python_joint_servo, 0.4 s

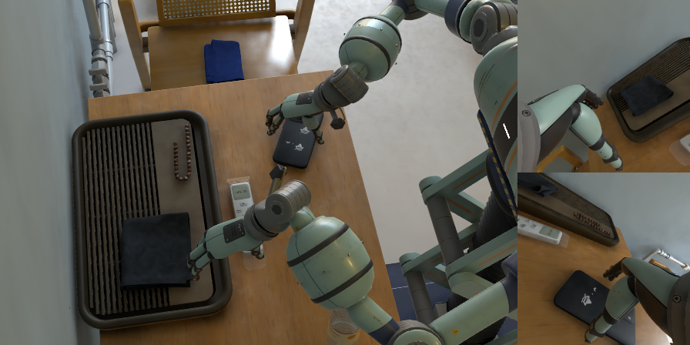R joints 17 60 -40 132 19 -88 79, 434 -303 24, 0 0 -100, 90 -43 0, 96, tips 15 -12 123, 24 105 125, 6 107 126, -10 40 66. L joints 70 23 -55 94 39 -95 51, 638 94 219, 0 0 -100, -100 0 0, 96, tips 15 12 123, 21 -106 124, 4 -106 125, -13 -107 122. Torso joints 342. Camera 691 818 1578, -8 -55 -83, -99 15 0
right.servo_j([0.303, 1.049, -0.691, 2.307, 0.336, -1.540, 1.385])
right.gripper.move(0.096)
right.move_thumb(0.015, -0.012, 0.123)
right.move_index(0.024, 0.105, 0.125)
right.move_middle(0.006, 0.107, 0.126)
right.move_ring(-0.010, 0.040, 0.066)
left.servo_j([1.219, 0.408, -0.952, 1.645, 0.682, -1.665, 0.892])
left.gripper.move(0.096)
left.move_thumb(0.015, 0.012, 0.123)
left.move_index(0.021, -0.106, 0.124)
left.move_middle(0.004, -0.106, 0.125)
left.move_ring(-0.013, -0.107, 0.122)
torso.move(0.342)

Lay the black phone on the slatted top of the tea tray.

right.servo_j([0.287, 1.041, -0.702, 2.289, 0.310, -1.517, 1.390])
